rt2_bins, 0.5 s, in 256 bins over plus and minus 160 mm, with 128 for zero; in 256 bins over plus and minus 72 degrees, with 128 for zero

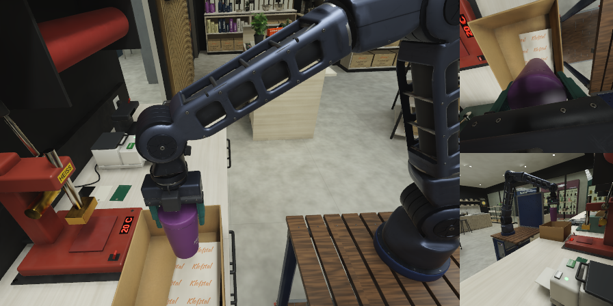R 48 602 1152, 0 0 -100, 4 -100 0, 82. Camera -317 486 1586, 82 0 -57, -2 -100 -3

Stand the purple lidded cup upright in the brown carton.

0 128 128 81 128 128 128 88
